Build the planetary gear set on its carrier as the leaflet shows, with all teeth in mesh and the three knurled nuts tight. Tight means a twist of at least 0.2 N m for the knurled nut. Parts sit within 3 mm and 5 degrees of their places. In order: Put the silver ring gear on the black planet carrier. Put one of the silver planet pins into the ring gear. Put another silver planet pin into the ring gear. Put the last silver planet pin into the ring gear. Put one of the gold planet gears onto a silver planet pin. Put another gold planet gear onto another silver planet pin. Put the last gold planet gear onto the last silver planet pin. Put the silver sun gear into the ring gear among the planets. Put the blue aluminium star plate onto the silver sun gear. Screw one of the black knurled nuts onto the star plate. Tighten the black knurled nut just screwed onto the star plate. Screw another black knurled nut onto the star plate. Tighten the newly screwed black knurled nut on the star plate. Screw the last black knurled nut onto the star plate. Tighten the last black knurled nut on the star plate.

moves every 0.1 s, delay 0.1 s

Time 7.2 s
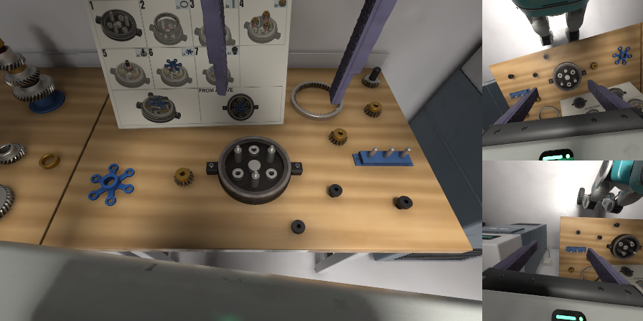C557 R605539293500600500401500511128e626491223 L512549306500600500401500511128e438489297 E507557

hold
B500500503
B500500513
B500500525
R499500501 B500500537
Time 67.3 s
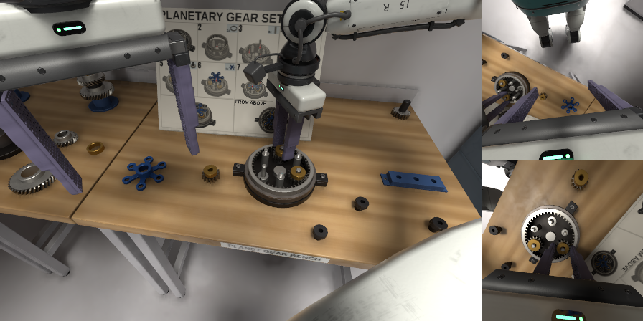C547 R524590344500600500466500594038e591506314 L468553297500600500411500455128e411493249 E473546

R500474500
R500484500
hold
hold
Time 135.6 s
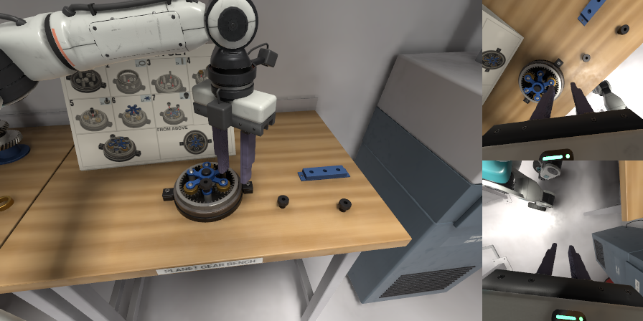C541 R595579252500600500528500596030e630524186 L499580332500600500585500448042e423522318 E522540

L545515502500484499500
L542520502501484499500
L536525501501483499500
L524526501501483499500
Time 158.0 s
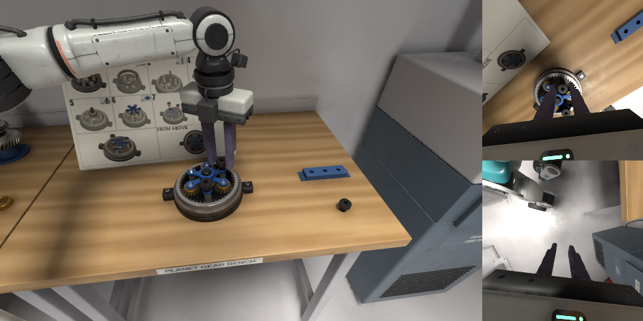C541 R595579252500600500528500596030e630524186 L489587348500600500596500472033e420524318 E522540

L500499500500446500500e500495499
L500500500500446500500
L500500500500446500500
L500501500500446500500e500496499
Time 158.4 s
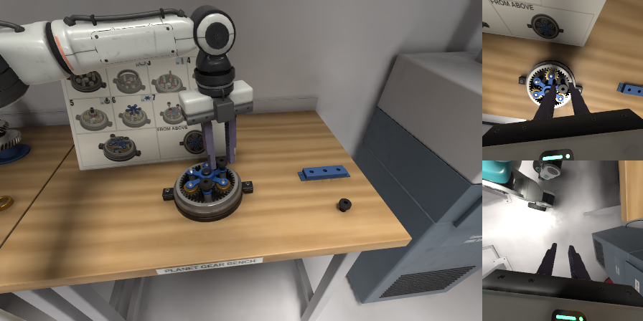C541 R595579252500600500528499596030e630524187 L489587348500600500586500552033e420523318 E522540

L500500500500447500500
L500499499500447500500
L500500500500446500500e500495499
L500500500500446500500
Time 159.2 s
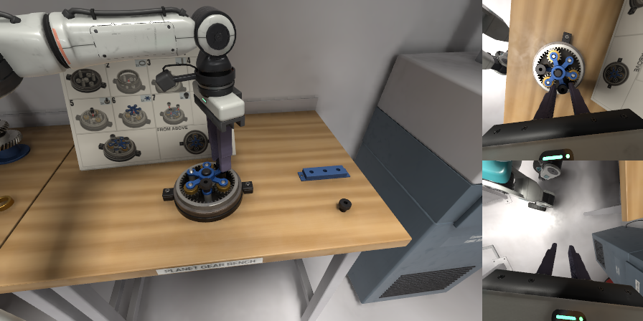C541 R595579252500600500528500596030e630524186 L489587348500600500442500581033e420519317 E522540

L500500500499447500500e502494499
L500500500500446500500
L500500500500446500500
L500500500500446499500e500494498
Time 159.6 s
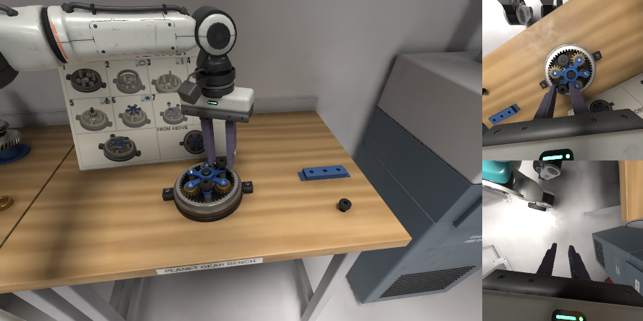C541 R595579252500600500528500596030e630524187 L489587348499600500401500513033e421517316 E522540

L500500500500446499500
L500500500500446500500
L500500500500446500500e502494499
L500500500500446500500
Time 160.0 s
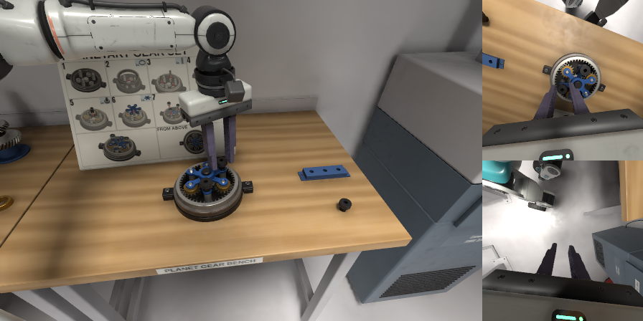C541 R595578252500600500528500596030e630524186 L489587348500600500423500436033e421515316 E522540

L500500500500447499500
L500500500500447499500e501491497
L500500500500450500467
L500499500500469500500
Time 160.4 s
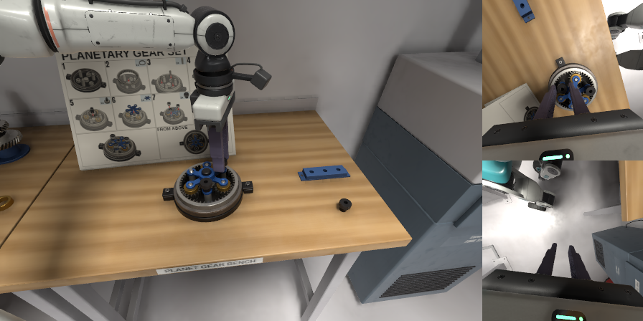C541 R595579252500600500528500596030e630524186 L489587348500600500493500400033e421512315 E522540

L500500500500493500500
L500500500500521500500
L500500500500543500500
L500501500500552500500e498507502
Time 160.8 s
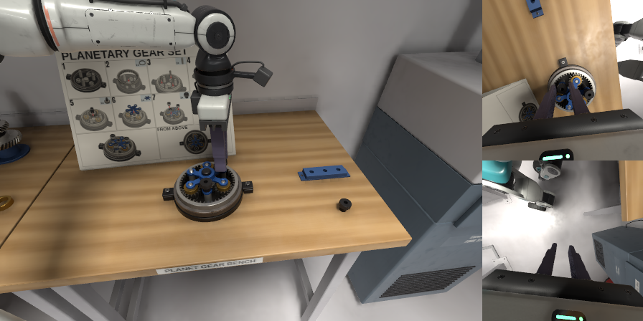C541 R595579252500600500528500596030e630524186 L489587348500600500488500401033e422512315 E522540

L500500500500554500500
L500500500500554501500
L499500499500554501500e500504501
L499500499500554500500
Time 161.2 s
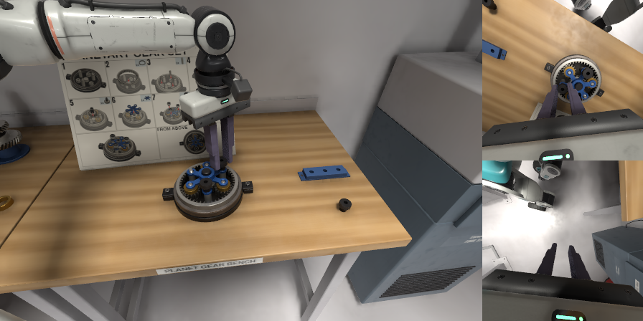C541 R595579252500600500528500596030e630524186 L489587348500600500419500441025e421515316 E522540

L499500499500554501500
L499500499500554501500e501504502
L499500499500554501500
L499500499500553501500
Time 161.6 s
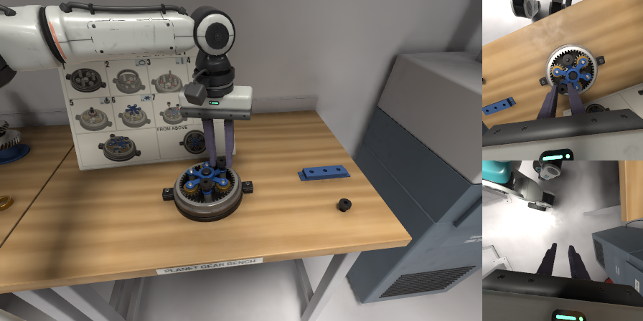C541 R595579252500600500528500596030e630524186 L489587348501600500402501520025e420517316 E522540

L499500499500553501500e501503501
L499500499500554501500
L499500499500554501500
L499500499500554501500e501503501
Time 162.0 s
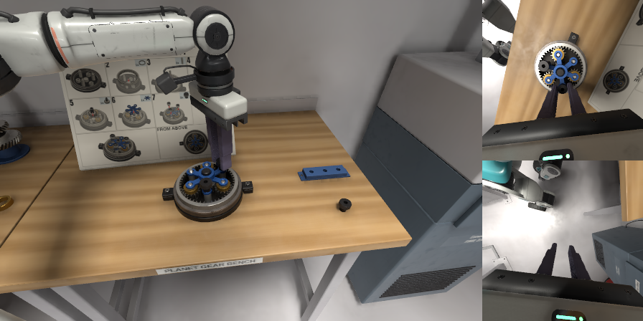C541 R594579252500600500528500596030e630524186 L489587348501600500447501585025e420519317 E522540

L499500499500554501500
L499500499501554501500
L499500499501554501500e501502501
L499500499500554501500
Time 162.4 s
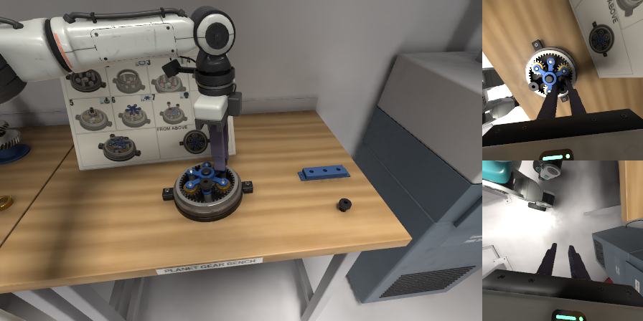C541 R595579252500600500528500596030e630524186 L489587348500600500527500596025e420522317 E522540

L499500499500554501500
L499500499500554500500e499502500
L499500499500554500500
L499500499500554500500
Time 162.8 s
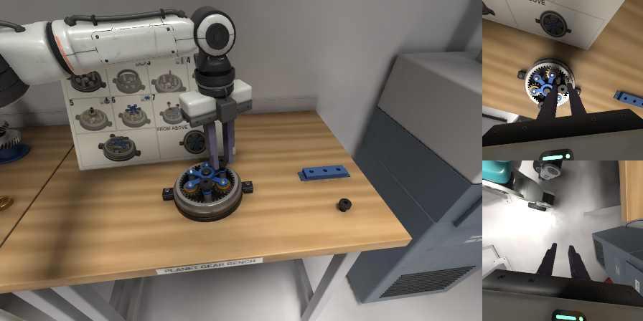C541 R594579252500600500528500596030e630524186 L489587348500600500589500546025e420523318 E522540

L499500499500554500500e501502501
L499500499500554501500
L499500499500554500500
L499500499500554500500e499502500
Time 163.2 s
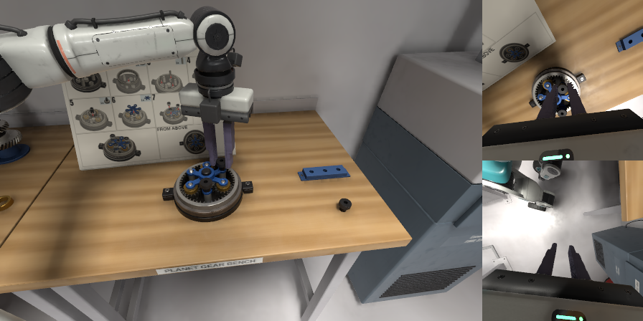C541 R595578252500600500528500596030e630524186 L489587348500600500594500466025e420524318 E522540

L499500499500550501500
L499500499500531501500
hold
hold
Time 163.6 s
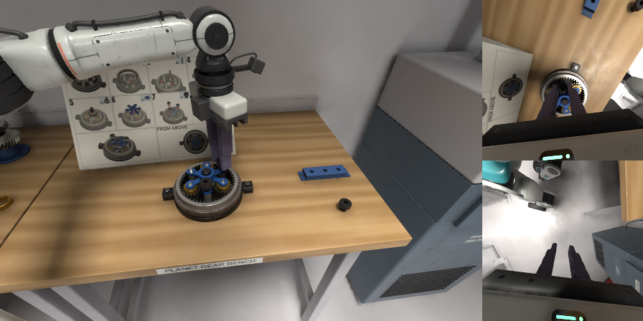C541 R595578252500600500528500596030e630524186 L489587348500600500560500420025e420525318 E522540

L499500499500500500500
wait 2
L499500499500499501510
L499500499500495501508
L499500499500476500500
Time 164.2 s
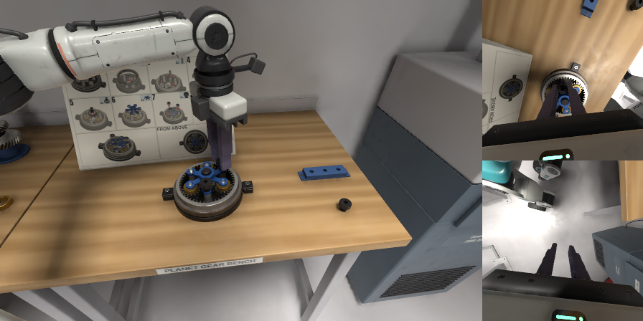C541 R595578252500600500528500596030e630524186 L489587348500600500560500420025e420525318 E522540

L499500499500456500500e499496499
L499500499500447500500
L501499500500446500500
L500500501500446500500e502496500
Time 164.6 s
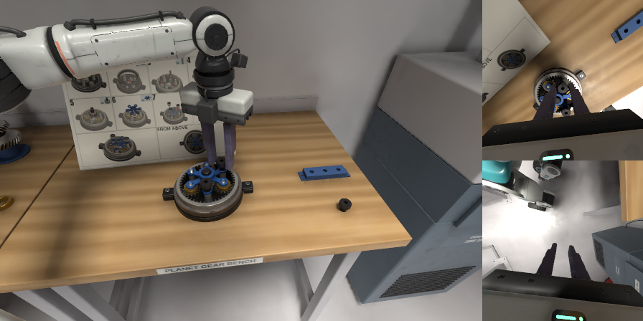C541 R595578252500600500528499596030e630524187 L489587348500600501596500472033e420525318 E522540

L500500500500446500500
L500500500500446500500
L500500500500446500500e501494499
L500500500500446500500
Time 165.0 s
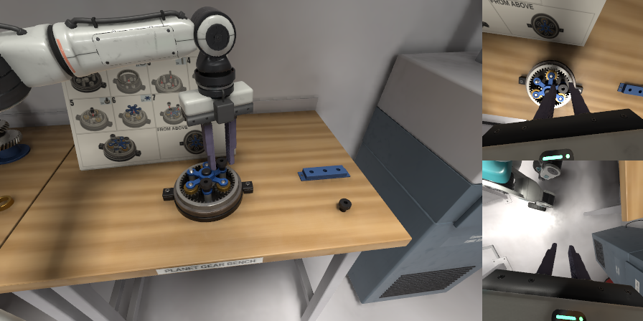C541 R595579252500600500528500596030e630524186 L489587348500600500586500552033e420524318 E522540

L500500500500447500500
L500500500500447500500e500496499
L500500500500446500500
L500500500500446500500
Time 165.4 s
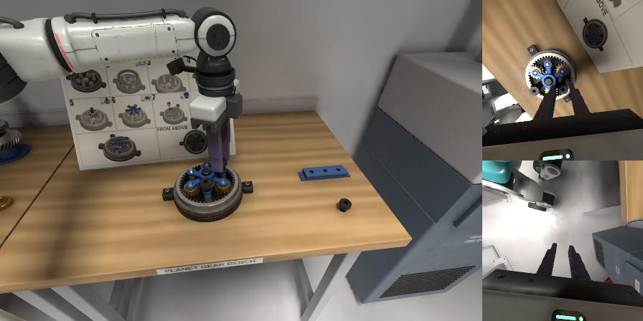C541 R595579252500600500528500596030e630524186 L489587348499600500521500598033e420521317 E522540

L500500500500446500500e501495499
L500500499500446499500
L501499499500446499500
L500500500500446500500e501494499
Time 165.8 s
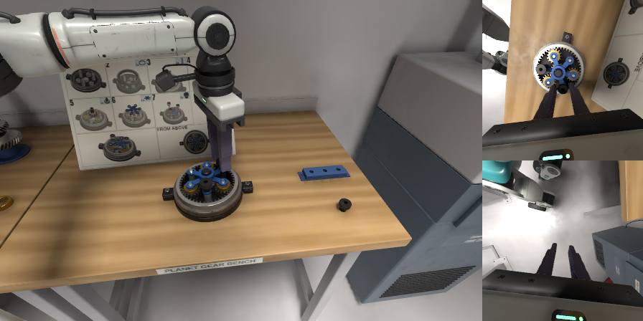C541 R595579252500600500528500596030e630524187 L489587348500600500442500581033e420520317 E522540

L500500501500447500500
L500500500500447500500
L500501500500446500500e500495498
L500500500500446499500
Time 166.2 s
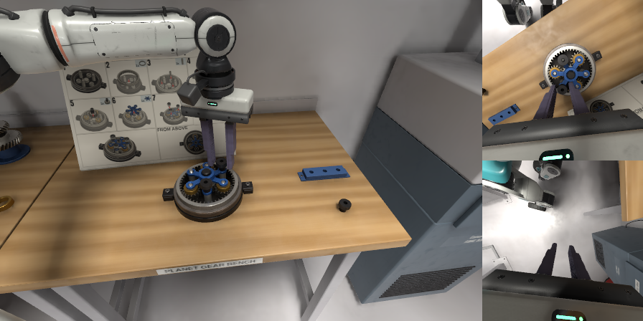C541 R595579252500600500528500596030e630524187 L489587348500600500403500524033e421518317 E522540

L500499500500446499500e500494498
L500500500500446500500
L500500500500446500500
L500500500500446499500e500493498
